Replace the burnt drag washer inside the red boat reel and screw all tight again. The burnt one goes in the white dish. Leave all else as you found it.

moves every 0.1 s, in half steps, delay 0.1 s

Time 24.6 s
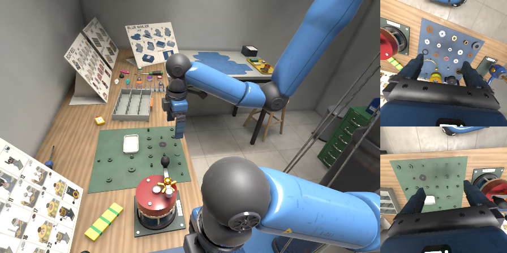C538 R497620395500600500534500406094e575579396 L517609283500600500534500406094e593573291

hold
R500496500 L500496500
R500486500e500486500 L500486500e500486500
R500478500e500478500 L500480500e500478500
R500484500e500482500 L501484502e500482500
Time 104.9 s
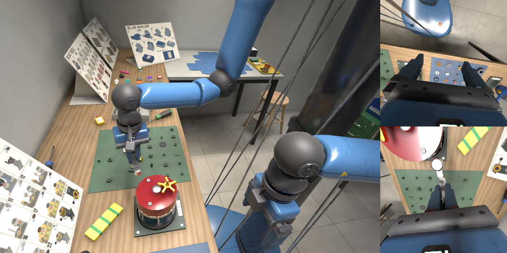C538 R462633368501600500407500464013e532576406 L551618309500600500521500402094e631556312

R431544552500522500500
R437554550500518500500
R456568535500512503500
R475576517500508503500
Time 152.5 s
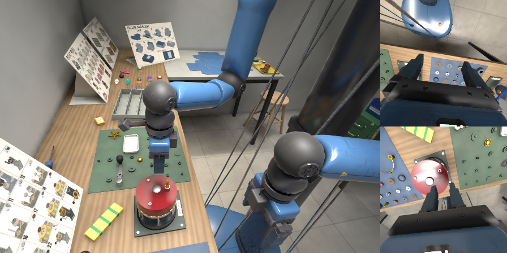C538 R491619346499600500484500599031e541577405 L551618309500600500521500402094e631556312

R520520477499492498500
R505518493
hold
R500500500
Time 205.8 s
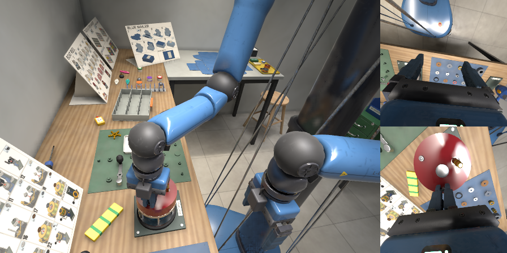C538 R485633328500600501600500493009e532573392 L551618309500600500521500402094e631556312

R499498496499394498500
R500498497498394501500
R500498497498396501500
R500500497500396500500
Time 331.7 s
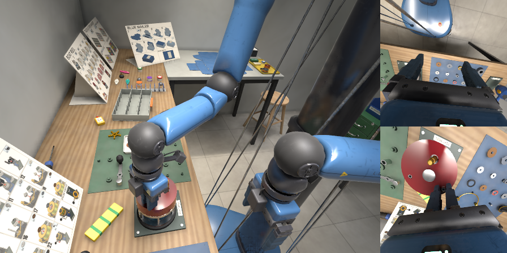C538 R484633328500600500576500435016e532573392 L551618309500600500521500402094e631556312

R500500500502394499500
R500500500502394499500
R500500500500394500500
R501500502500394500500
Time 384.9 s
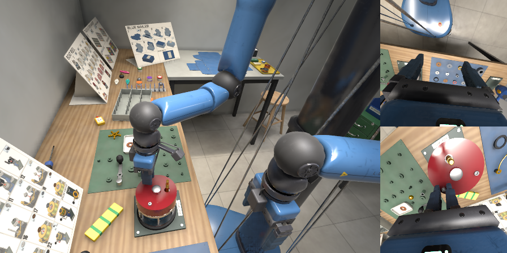C538 R481633348500600500510500401016e537577404 L551618309500600500521500402094e631556312

R500498500500394500500
R500500500500394500500
R500500500500394500500
R500500500500394500500
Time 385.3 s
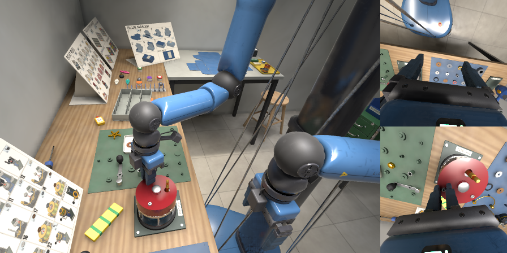C538 R480633348500600500572500431016e537577404 L551618309500600500521500402094e631556312

R500500500500394500500
R500500500500394500500
R500498500500394500500
R500498500500394500500
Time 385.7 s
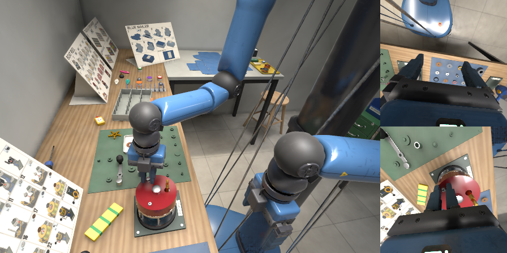C538 R480633348500600500600500505016e537577404 L551618309500600500521500402094e631556312

R500500500500394500500
R500500500500394500500
R500500500501394502500
R501500502501394502500
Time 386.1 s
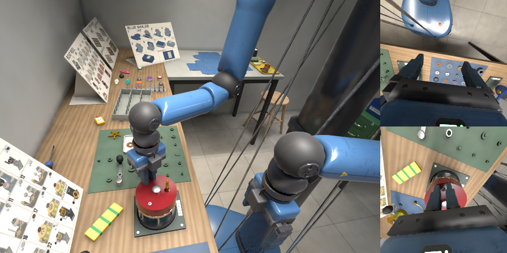C538 R480633348500600500566500575016e537577404 L551618309500600500521500402094e631556312

R501500502500394500500
R500498500500396500500
R500498500500394500500
R500500500500410500500
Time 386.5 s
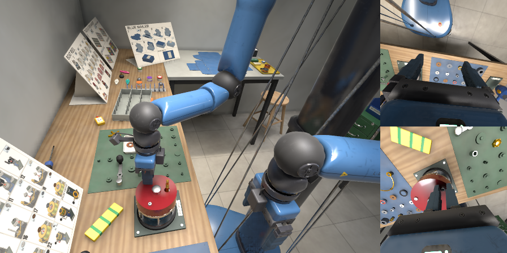C538 R481633348500600500491500600016e537577404 L551618309500600500521500402094e631556312

R500500500500438500500
R500500500500466500500
R500500500500486500500
hold
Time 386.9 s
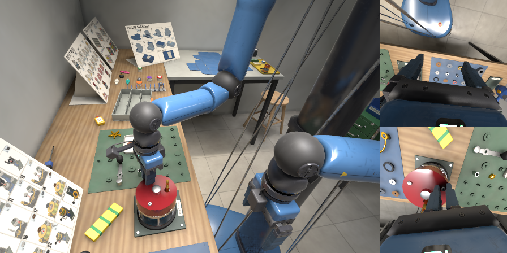C538 R481633348500600500444500583016e537577404 L551618309500600500521500402094e631556312

hold
R500500500500500500484
hold
hold
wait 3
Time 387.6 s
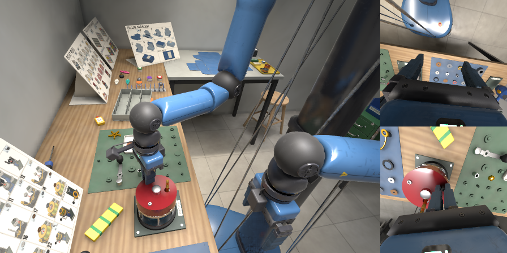C538 R481633348500600500443500582010e537577404 L551618309500600500521500402094e631556312

R498498501500510500500
R500498500500524500500
R500498500500548500500
R498498501500580500500
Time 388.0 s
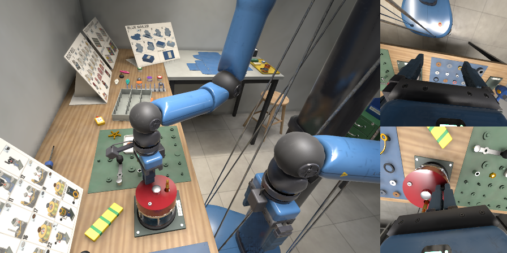C538 R481633348500600500450500587010e537577404 L551618309500600500521500402094e631556312

R498498501500600500500
R498498501500606500500
R498498501500606500500
R498498501500606500500
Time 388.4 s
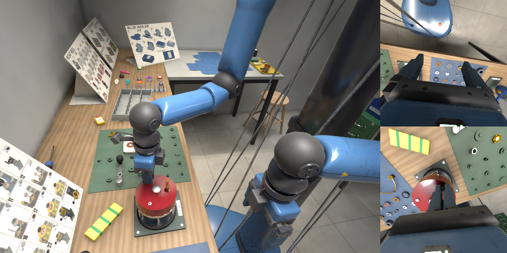C538 R481634348500600500517500599010e537577404 L551618309500600500521500402094e631556312

R500498503500606500500
R500498503500606500500
R500498503501604502500
R500498503501606502500
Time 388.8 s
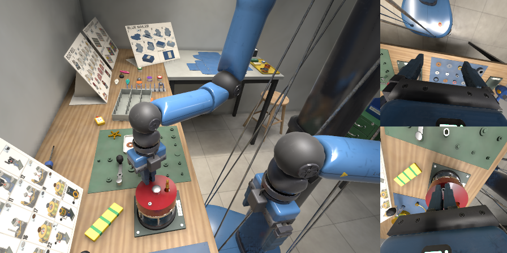C538 R480634347500600500583500556010e537577404 L551618309500600500521500402094e631556312

R500498503500606500500
R500498503500606500500
R500498503500606500500
R500498503500606500500
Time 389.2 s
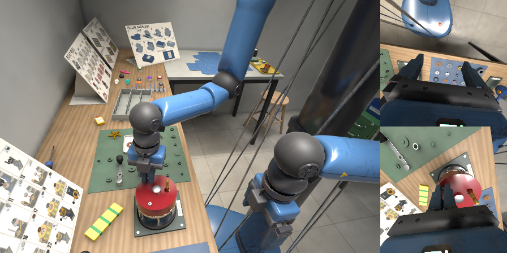C538 R480634347500600500598500479010e537577404 L551618309500600500521500402094e631556312

R501498502500606500500
R502498503500606500500
R502498503500606500500
R502498503500606500500
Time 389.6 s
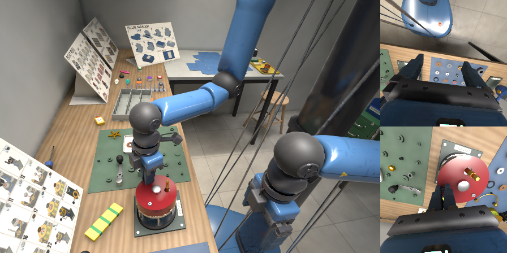C538 R480634347499600500543500410010e537577404 L551618309500600500521500402094e631556312

R501498502500606500500
R501498502500606500500
R501498502500606500500
R501498502499606498500
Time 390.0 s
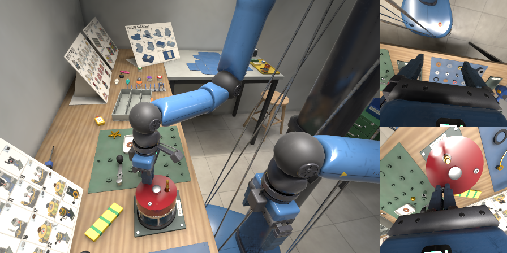C538 R480634348499600500465500406010e537577404 L551618309500600500521500402094e631556312

R501498502500606500500
R501498502500606500500
R501498502500606500500
R501498502500606500500
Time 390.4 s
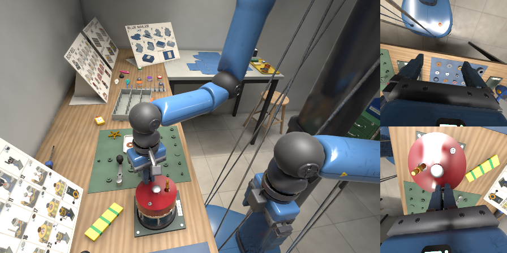C538 R480634348500600500412500452010e537577404 L551618309500600500521500402094e631556312

R500498500500606500500
R500498500500606500500
R500498500498590501500
R500498500500562500500
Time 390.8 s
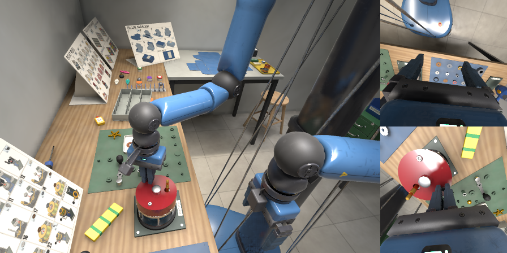C538 R480634348500600500405500530010e537577404 L551618309500600500521500402094e631556312

R500498500500534500500
hold
hold
hold
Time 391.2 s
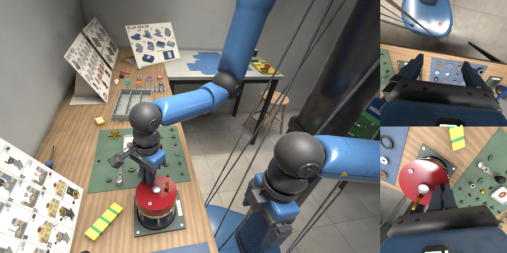C538 R480634348500600500418500558010e537577404 L551618309500600500521500402094e631556312

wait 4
R500498500501500502515
R500498500501500502507
hold
hold
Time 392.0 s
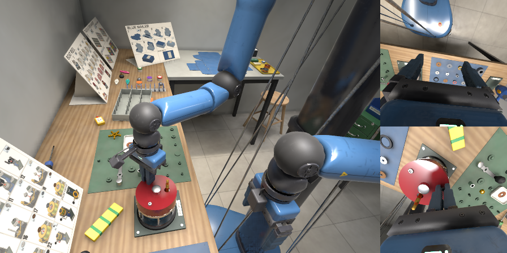C538 R480634348500600500418500558010e537577404 L551618309500600500521500402094e631556312

R500498500
hold
R500500500500492500500
R500500500500478500500
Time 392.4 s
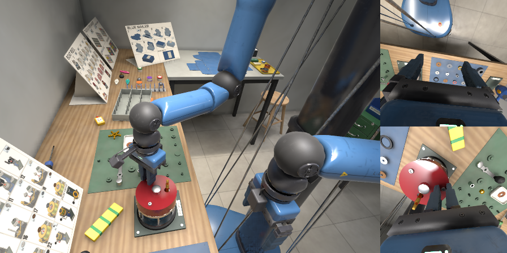C538 R480633348500600500417499555017e537577404 L551618309500600500521500402094e631556312

R501500502500452500500
R501500502500420500500
R500500500500400500500
R500498500500396500500
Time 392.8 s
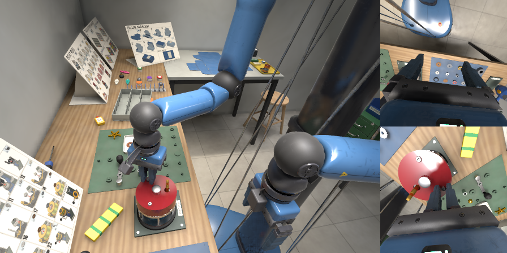C538 R480633348499600500400499504017e537577404 L551618309500600500521500402094e631556312

R500498500502396499500
R500500500502394499500
R500500500500394500500
R500500500500394500500
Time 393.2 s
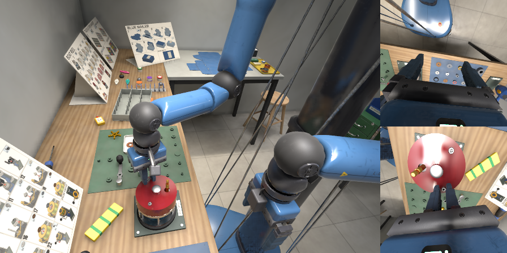C538 R480633348500600500421500438017e537577404 L551618309500600500521500402094e631556312

R500500500500394500500
R500500500500394500500
R500500500502394499500
R500498500502396499500
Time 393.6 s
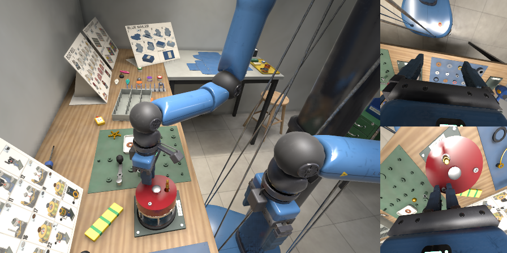C538 R480633348500600500490500400017e537577404 L551618309500600500521500402094e631556312

R500498500500394500500
R500500500500394500500
R500500500500394500500
R500500500500394500500
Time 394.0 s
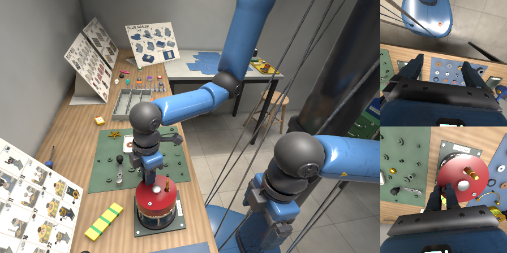C538 R480633348500600500565500424017e537577404 L551618309500600500521500402094e631556312

R500500500500394500500
R500500500500394500500
R500498500500394500500
R500498500500394500500
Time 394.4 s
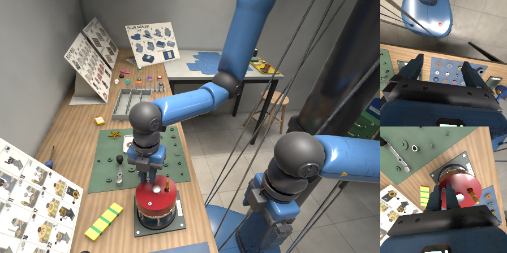C538 R480633348500600500600500495017e537577404 L551618309500600500521500402094e631556312

R500500500501394502500
R500500500501396502500
R501500502500394500500
R500500500500394500500
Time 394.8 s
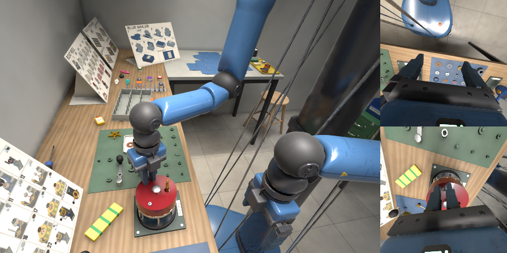C538 R480633348500600500573500568017e537577404 L551618309500600500521500402094e631556312

R500500500500394500500
R500500500500394500500
R500498500500394500500
R500498500500394500500
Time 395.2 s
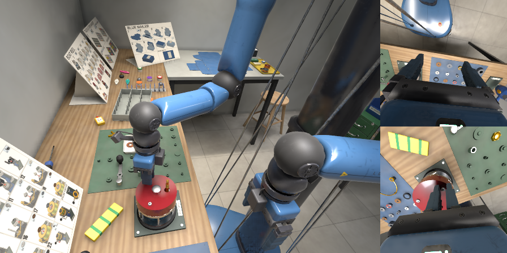C538 R480633348500600500501500600017e537577404 L551618309500600500521500402094e631556312

R500500500500410500500
R500500500500438500500
R500500500500466500500
hold
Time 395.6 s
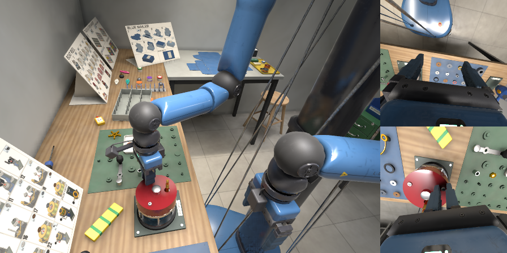C538 R480633348500600500445500584017e537577404 L551618309500600500521500402094e631556312

R500500500500498500500
hold
R500498500500500500484
hold
R500500500
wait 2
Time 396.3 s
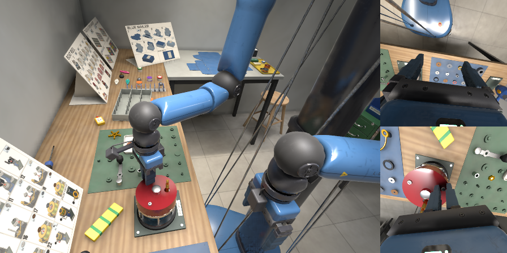C538 R480633348500600500443500582017e537577404 L551618309500600500521500402094e631556312

hold
R500500500501508502500
R500500500501524502500
R500500500500550500500
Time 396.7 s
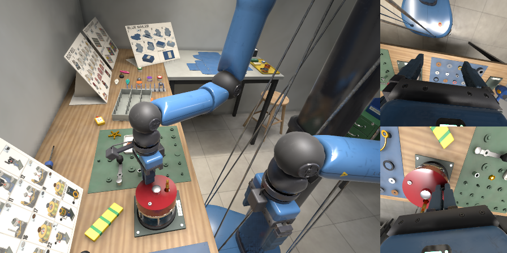C538 R480633348500600500447500585009e537577404 L551618309500600500521500402094e631556312

R500500500500580500500
R500500500500598500500
R500500500500604500500
R498500501500606500500
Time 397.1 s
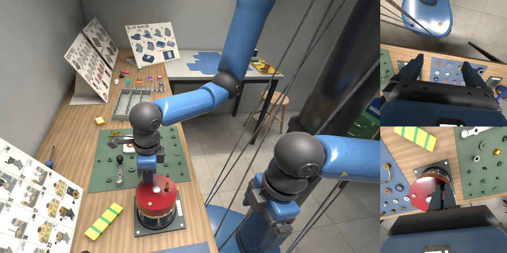C538 R480633348500600500497500600009e537577404 L551618309500600500521500402094e631556312

R498500501500606500500
R498500501500606500500
R500500503500606500500
R500500503500606500500
